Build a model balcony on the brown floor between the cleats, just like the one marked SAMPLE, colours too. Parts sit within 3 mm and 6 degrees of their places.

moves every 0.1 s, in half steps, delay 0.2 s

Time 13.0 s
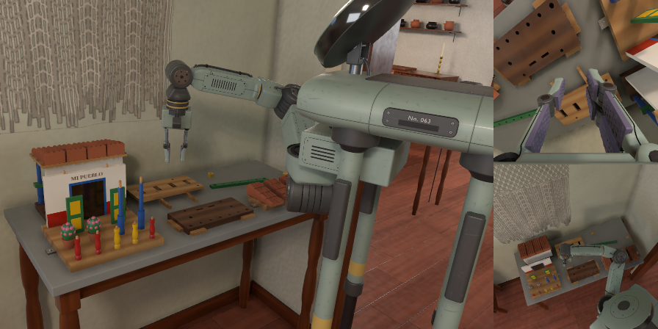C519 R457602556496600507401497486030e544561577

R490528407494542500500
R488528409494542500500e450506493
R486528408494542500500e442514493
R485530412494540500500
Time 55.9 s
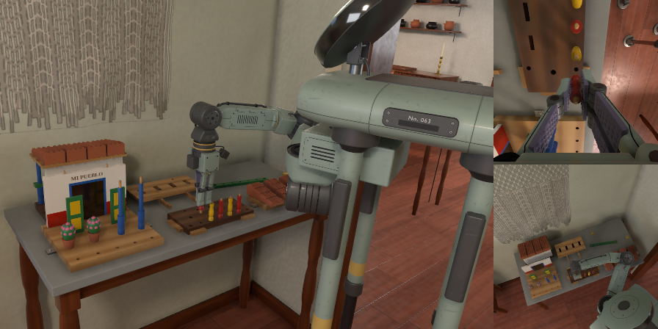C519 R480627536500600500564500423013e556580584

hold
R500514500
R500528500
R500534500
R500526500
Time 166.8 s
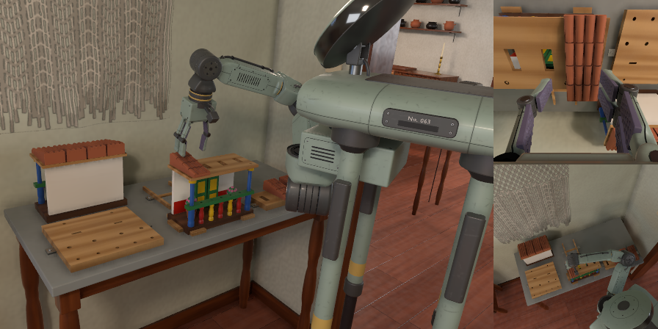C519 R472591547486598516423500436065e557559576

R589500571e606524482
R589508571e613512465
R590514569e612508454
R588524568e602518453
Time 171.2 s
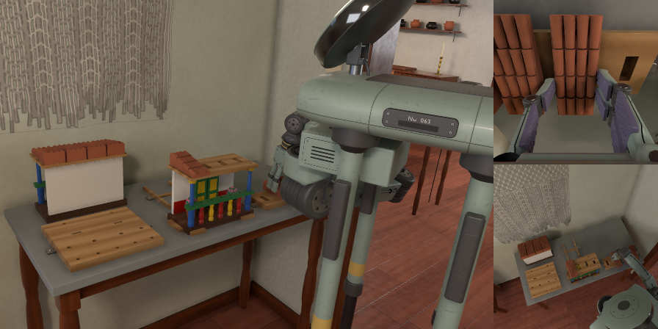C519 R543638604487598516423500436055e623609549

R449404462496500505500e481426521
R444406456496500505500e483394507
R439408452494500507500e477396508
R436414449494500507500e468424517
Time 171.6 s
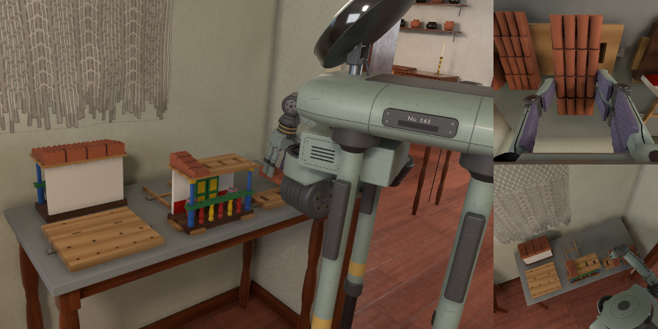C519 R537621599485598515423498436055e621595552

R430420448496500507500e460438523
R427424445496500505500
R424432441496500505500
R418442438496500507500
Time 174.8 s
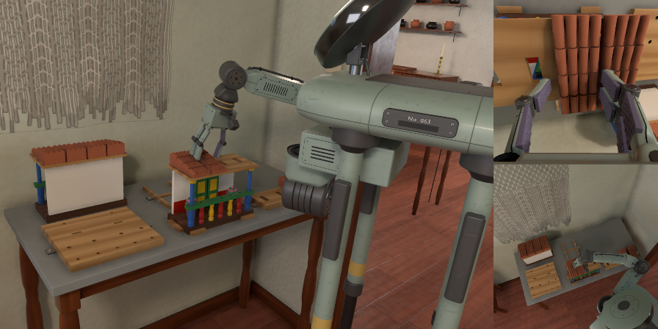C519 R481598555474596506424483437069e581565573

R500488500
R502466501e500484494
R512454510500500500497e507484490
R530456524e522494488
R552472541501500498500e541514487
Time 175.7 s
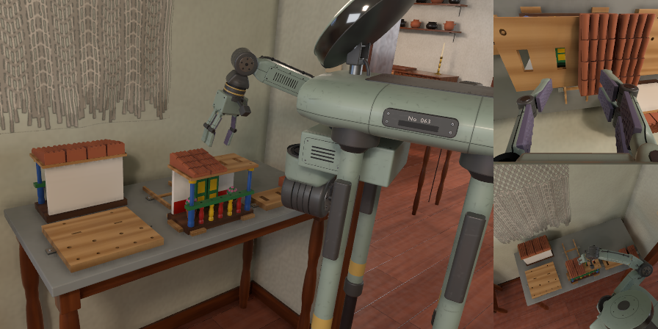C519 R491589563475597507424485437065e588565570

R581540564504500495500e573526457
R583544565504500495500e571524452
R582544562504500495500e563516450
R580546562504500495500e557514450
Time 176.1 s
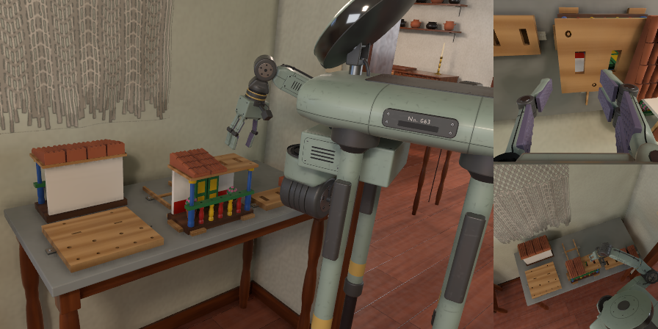C519 R508595577477597508424488436065e603574565

R579546564504502495500e549520456
R578546561504502495500e539534468
R581550564504500495500e536542471
R581550564506500495500
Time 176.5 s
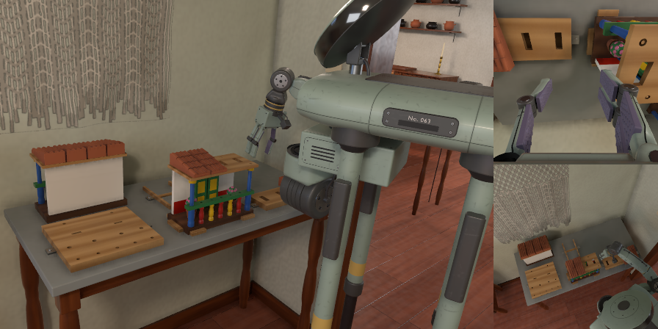C519 R524604590480597511423491436065e615579555

R580550562506500495500
R578552561504500495500e519560487
R576554560504500495500e512574493
R569558556504502495500
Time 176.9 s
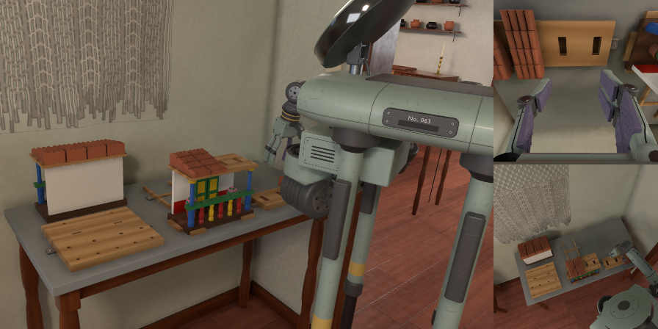C519 R541615603483598513423495436065e622588549

R557556546504502495500
R542550534e495572503
R527542521503500497500e489578507
R510528509e490554505
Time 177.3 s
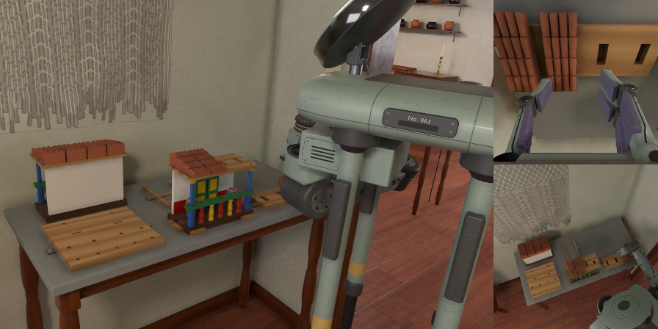C519 R555626614486598515423498436066e624600547

Re495520503
hold
R498500499500500500500
hold
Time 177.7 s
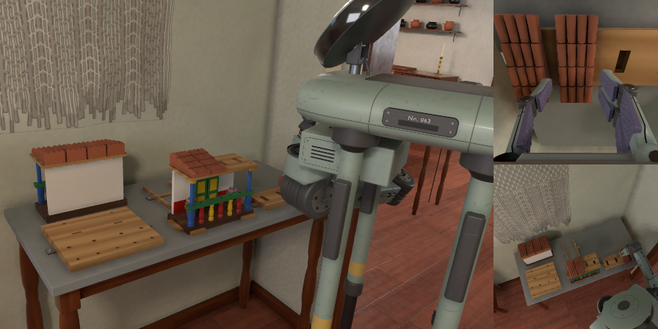C519 R559632617487598516423500436065e623612548

hold
R500510500
R500520500
R500532500e497534495
R500534500
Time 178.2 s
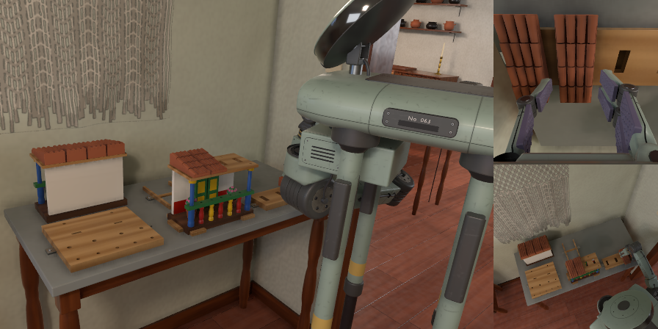C519 R559633617487598516423500436065e623612548

R498526501
R500510500
hold
R500500500500500500460
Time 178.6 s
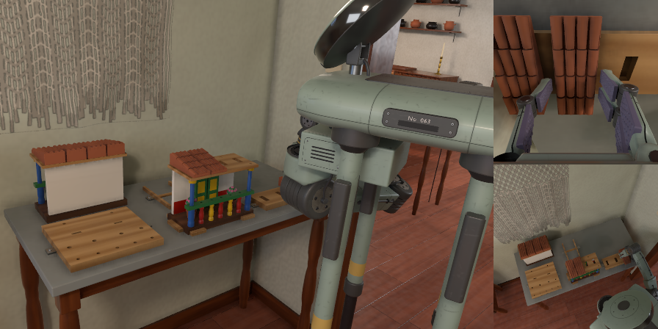C519 R558639617487598516423500436066e622618547

R500500500500500500460
R500500500500500500460
R500500500500500500460
R500500500500500500460
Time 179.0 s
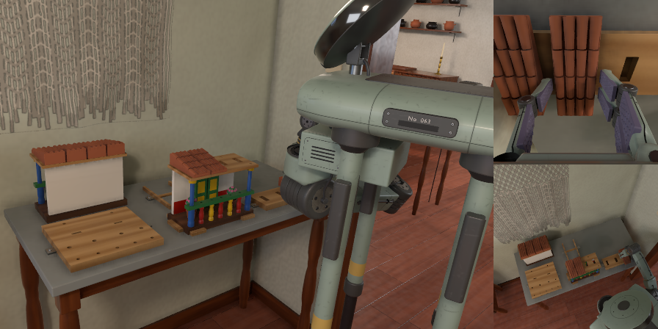C519 R558639617487598516423500436062e622618547

R500500500500500500490
R500500500500500500490
R500500500500500500490
hold
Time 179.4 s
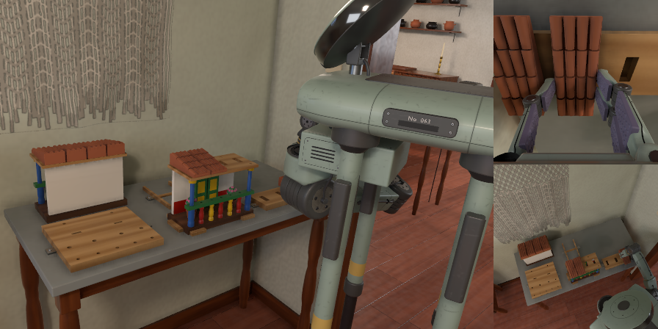C519 R558639617487598516423500436055e622618547

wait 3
R498478499e503474503
R492454493e507454504
R471434477499500502500e509424505
R451428462497500503500e507406504
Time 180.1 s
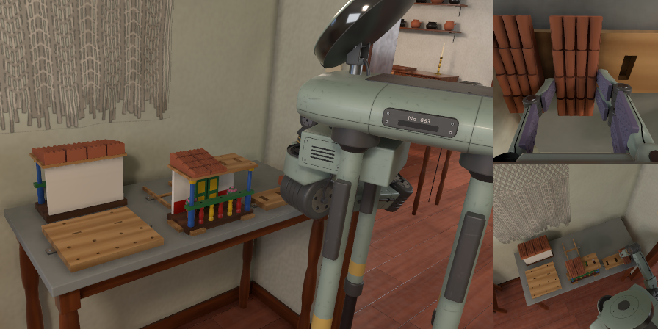C519 R558638617487598516423500436055e623617547

R436426449496500505500
R427426443494500507500e494410507
R422430439494500507500e486414511
R426430442494500505500e483410507
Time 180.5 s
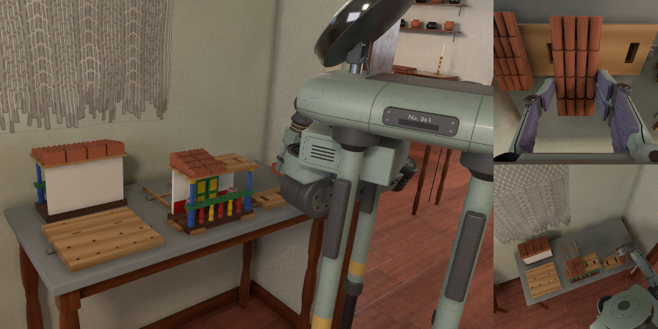C519 R548622608485598514423497436055e623600549

R422432441496498507500e478424510
R422436439496498507500e470436516
R420436438496500507500e464448523
R419438436494500505500e458450527
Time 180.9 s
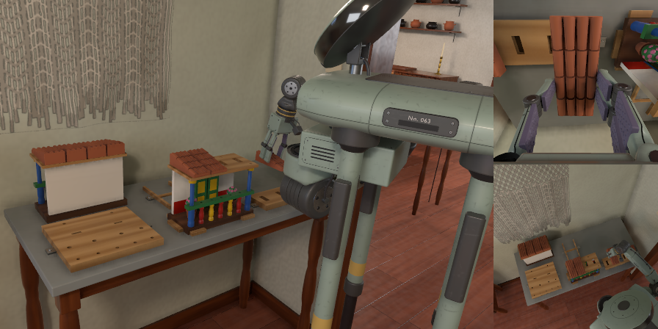C519 R534610597482598512423493436055e620582551

R419442436494500505500e456450527
R417444435496500507500e450454529
R413450434496500507500e443464535
R413462434496498507500e440466534
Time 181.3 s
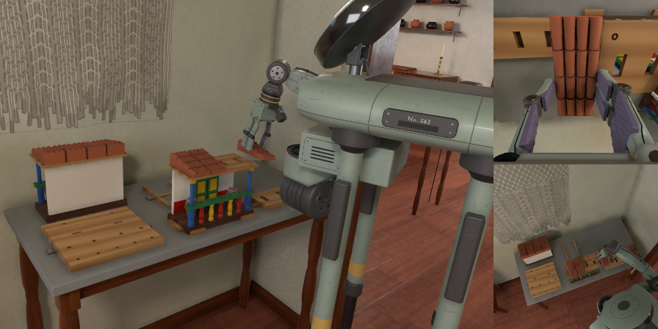C519 R516596583478597508423488437055e611571556

R415482435496498505500e443466529
R426500440496500505500e444486533
R446516457e455516539
R469524478e474524530
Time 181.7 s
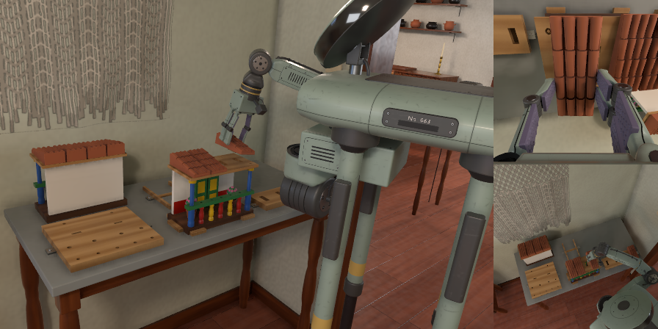C519 R498590569475597506424484437055e600563562

R488518492
R497506497
hold
hold
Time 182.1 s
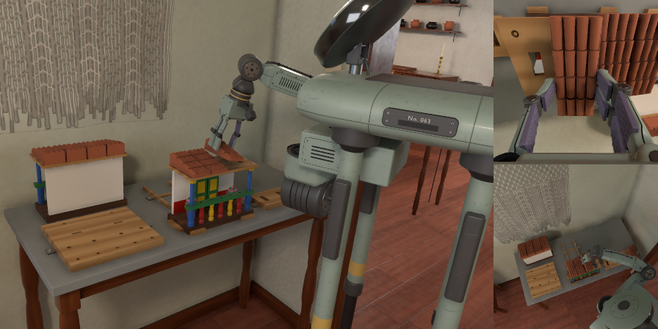C519 R493593564474596505424483437055e593565568

R500508500
R500516500
R500518500499500502500
R502514501
R502514501
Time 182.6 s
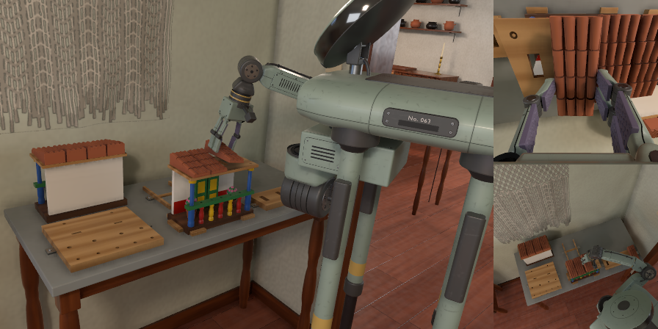C519 R493594564474596505424483437055e594566568

R500514500
R500508500
R500502500
hold
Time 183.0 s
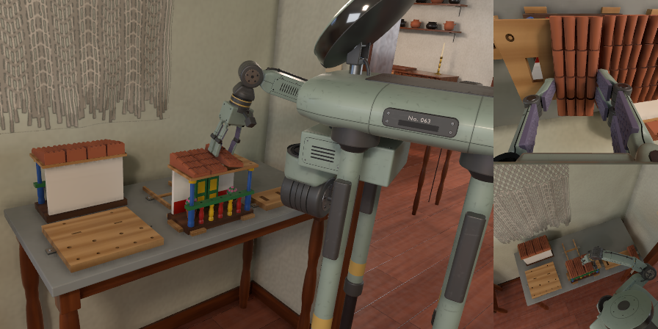C519 R493598564473596505424482437055e594569568

hold
R500500500500500500513
hold
hold
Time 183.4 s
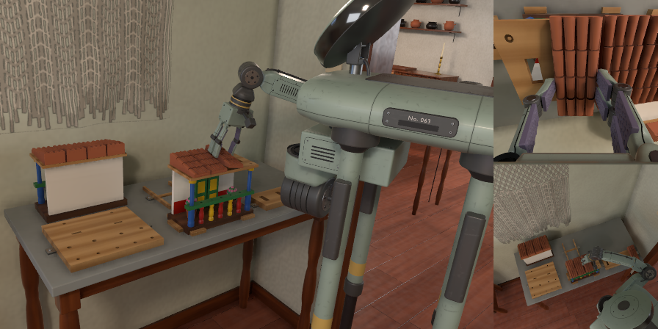C519 R493598564473596505424482437055e595569568

hold
hold
hold
R500488500
R502464501
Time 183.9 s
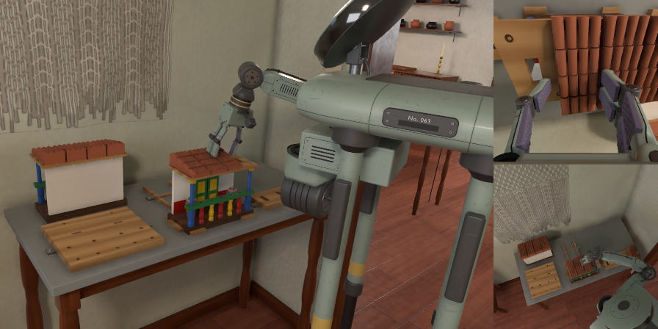C519 R493598564473596505424482437069e595569568

R514452510501500498497e501480490
R532458524e515490486
R554480543501500496500e534512483
R572498559503500497500e548532481
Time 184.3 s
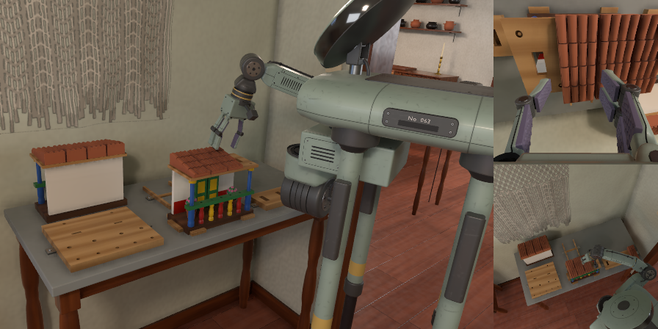C519 R494591566473596505424483437066e594566567

R583514565503500497500e555542477
R588522568504500495500e557540471
R588530568504500495500e558516455
R586534568504500495500e556514452
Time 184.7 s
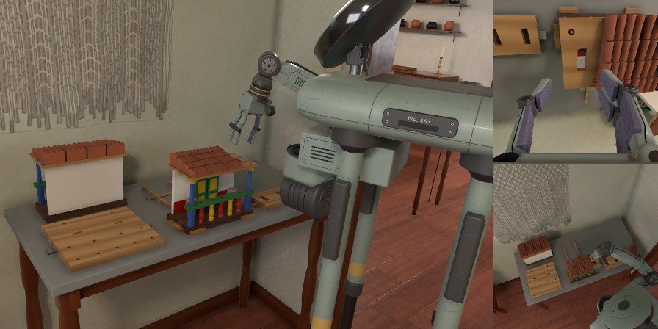C519 R510591578475597506424485437065e603572564

R584536567504502495500e548522460
R586540570504502495500e545512455
R586544568504500495500e538510457
R583542565506500495500e531518467
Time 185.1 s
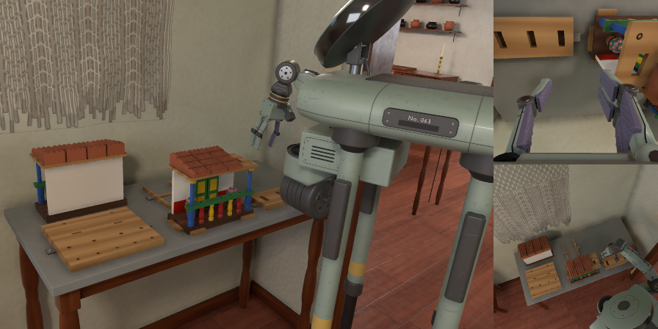C519 R527599592478597508424488437065e614577555

R583548565506500495500e526532476
R581548564506500493500e519554491
R581550564e511572503
R580554566504500495500e506578508
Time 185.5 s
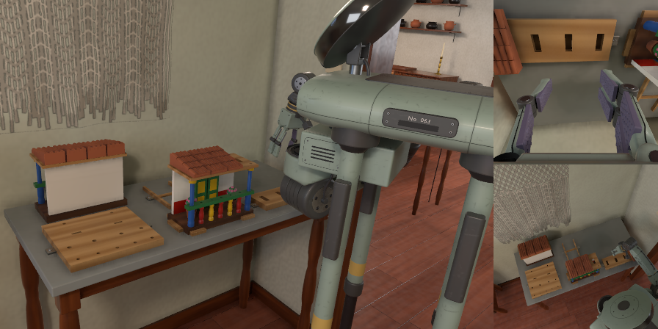C519 R542607604480598511424492436065e622581548

R579556564504502495500e503566505
R577556563504502493500e501564504
R571556557506500493500
R560556550e498550501
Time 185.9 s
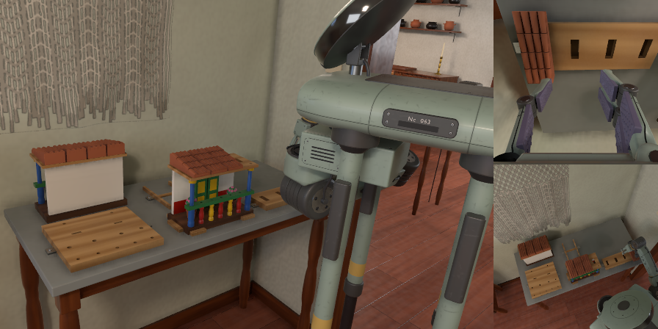C519 R561619619484598513423496436065e624596548

R547550537503500497500e498540499
R527540523
R511526512
R503512505
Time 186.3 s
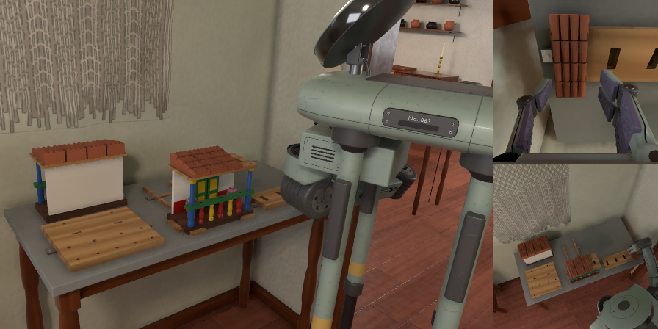C519 R573630628486598515423499436065e623606548

hold
hold
hold
hold
R498508499
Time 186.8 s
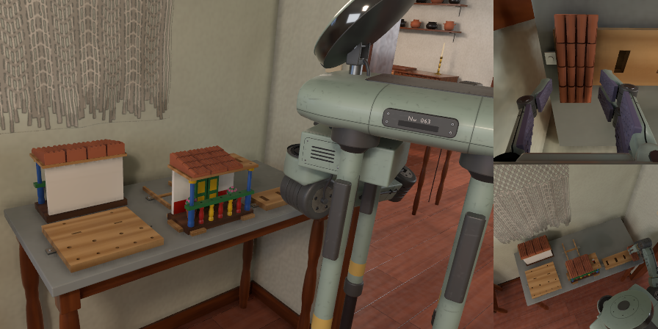C519 R574632629486598515423499436065e624609548

R498520499e495524503
R500532500e497536497
R500536500e495542496
R500524500e494530500
hold
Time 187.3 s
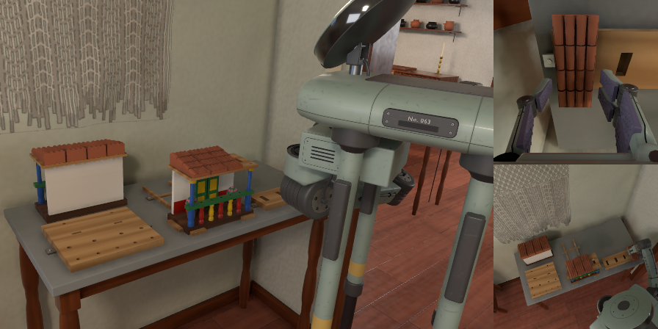C519 R573636629486598515423499436065e623613548

hold
R500500500501502498460
R500502500501500498460
R500500500500500500460
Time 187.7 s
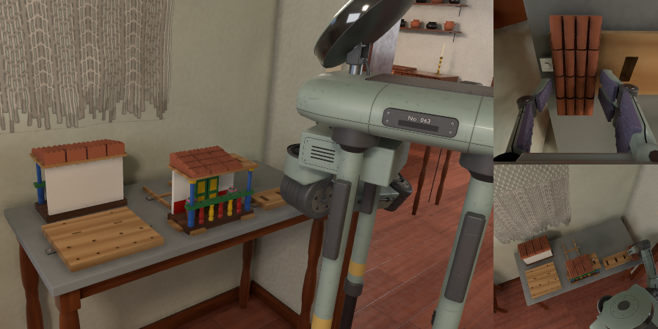C519 R573639629486598515423499436065e622616548

R500500500499500502460
R500500500500500500460
R500500500500500500490
R500500500500500500490
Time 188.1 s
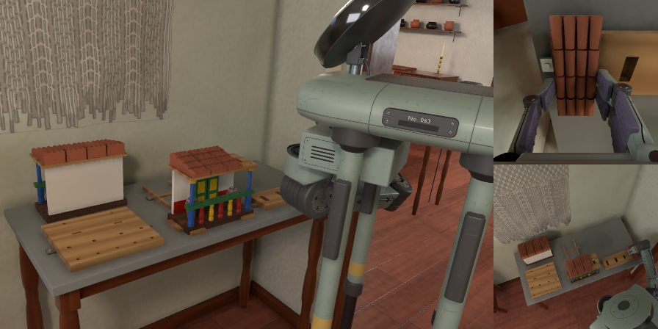C519 R573639629487598516423500436056e622617548

R500500500500500500490
hold
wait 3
R498480499e504478501
R493458494e508456500
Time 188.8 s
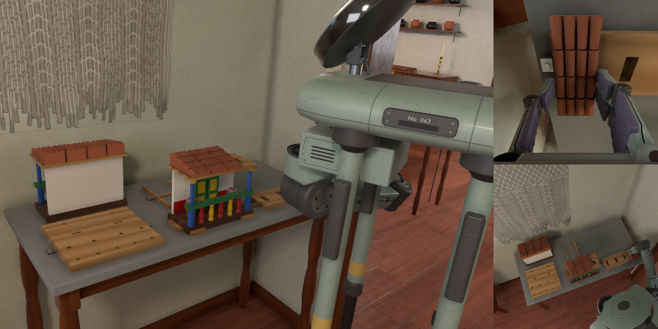C519 R573639629487598516423500436055e622616548

R477440480499500502500e508442502
R456434466497500503500e506440502
R441432455496500505500e504444501
R433432446496500505500
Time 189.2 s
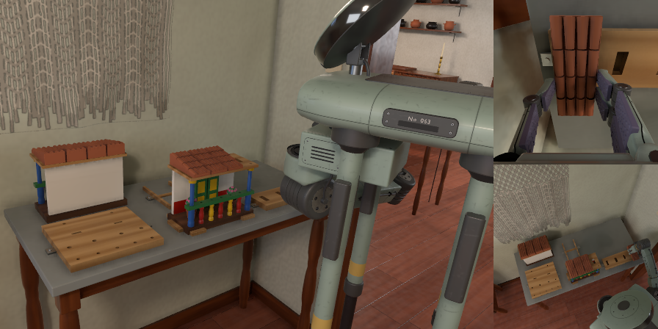C519 R571632627487598516423500436055e623609548

R427434443496500505500e501434498
R425436444494498505500e499416496
R426438442494500505500e495412494
R427442443496500507500e488428498
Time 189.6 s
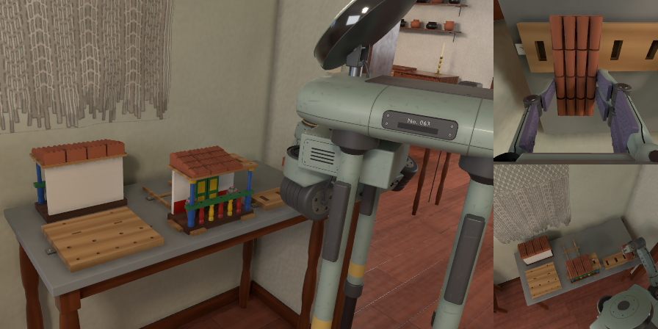C519 R558619617484598514423496436055e623598549

R426442442496500507500e484444506
R422440441496498507500e477452514
R424444441494498505500e473458519
R424448440494500505500e471460520
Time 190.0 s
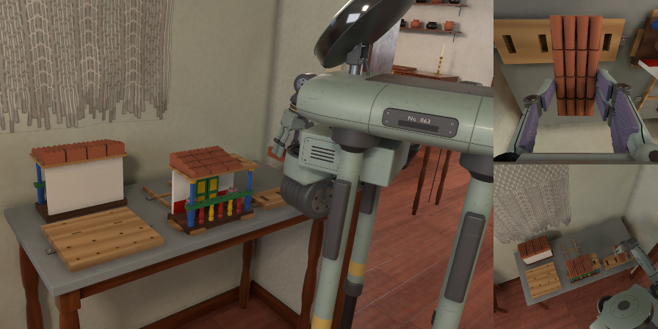C519 R543606605481598511423492437055e621582548

R421448436496500505500e466460521
R420454438496500505500e467460519
R418462438496500505500e461466526
R418472438496500505500e457476533
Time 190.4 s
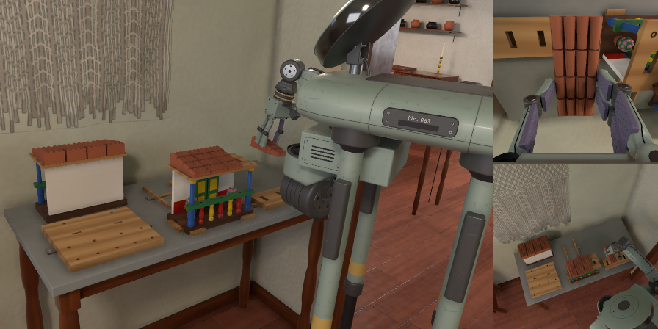C519 R527595592478597508424488437055e615573552

R420488438496500505500e459484532
R433504446496500505500e468488524
R453516463e481494515
R475520480e491500508
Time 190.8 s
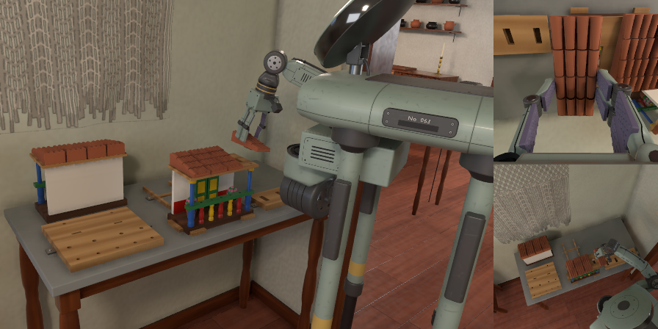C519 R511589579475597506424485437055e607567558

R490514493e499506504
Re501506502
R500500500
hold
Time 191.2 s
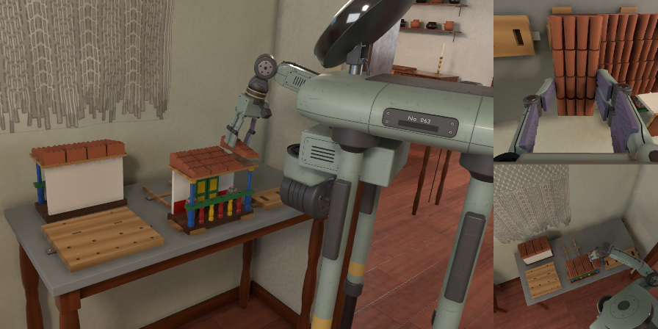C519 R504593574474596505424483437055e604566560

R500502500
R500510500
R500518500
R502518501499500502500
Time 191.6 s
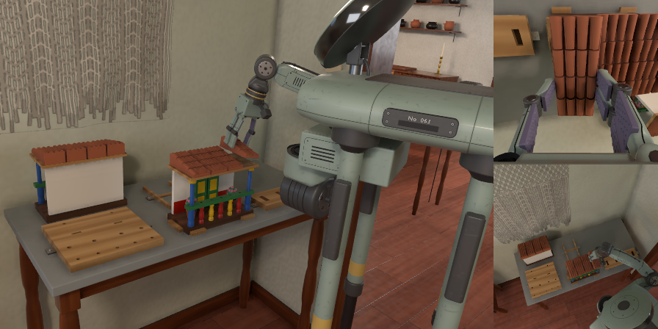C519 R504593574474596505424483437055e604566560

R500514500
R500512500e504506499
R500514500e501500498
Re502502499
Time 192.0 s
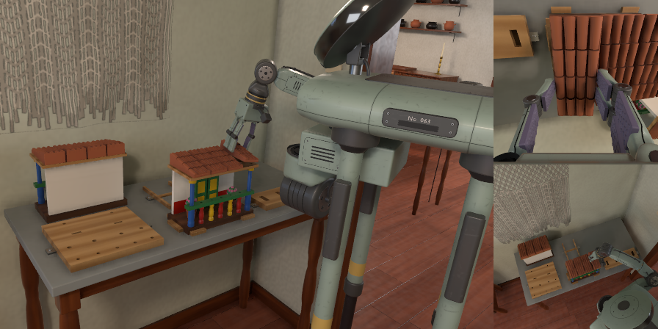C519 R504596574473596505424482437055e605569561

hold
hold
R500500500500500500513
hold
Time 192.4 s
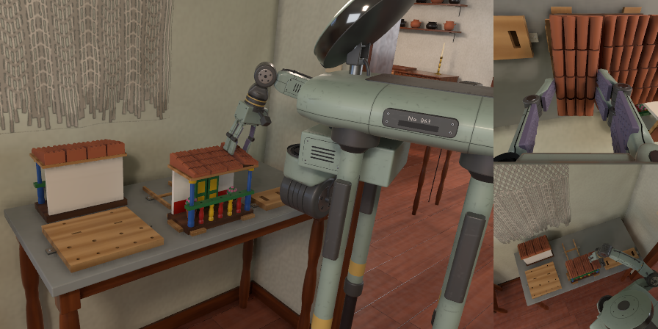C519 R504598574473596505424482437055e605569560

hold
hold
R500496500
R500474500
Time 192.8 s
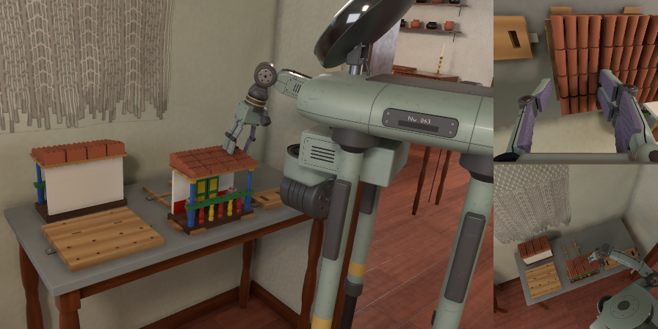C519 R504598574473596505424482437068e605569560

R501448504501500498531e487470496
R506436521500498494500e478460497
R513442539501498490500e470474510
R524476558502500488500e478498516
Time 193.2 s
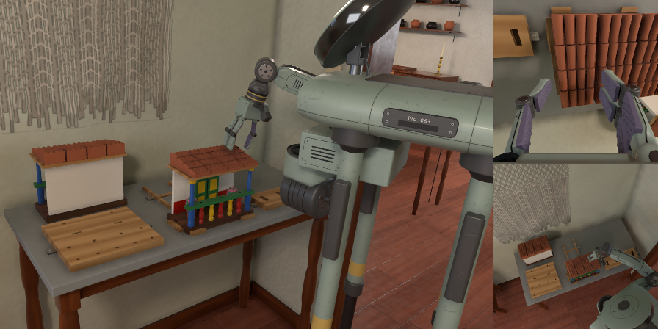C519 R504593574474596505424482437069e604567560

R536510559502500486500e495510509
R550526530502500486500e517510493
R555522490504500487500e532506478
R547496462504500487500e527490473
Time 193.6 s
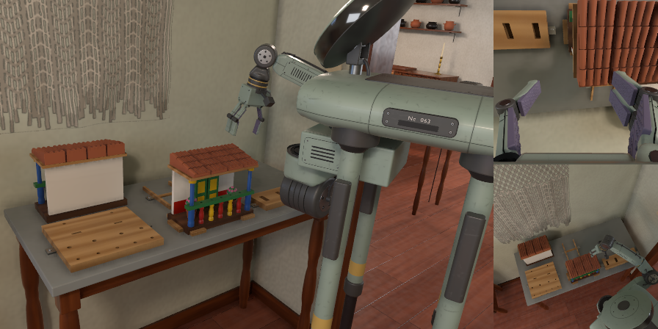C519 R509587584481598505424489437099e600564562

R532468455502500488500e507486485
R514452467501500490500e485492508
R504452480500500492500e472498523
R500470494e478498518
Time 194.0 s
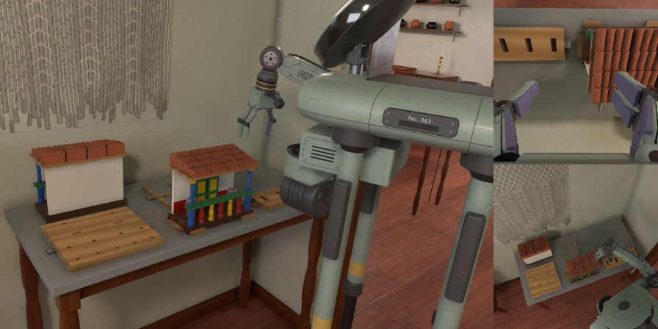C519 R518587579490599508423497436099e605564558

R499488498
hold
hold
hold
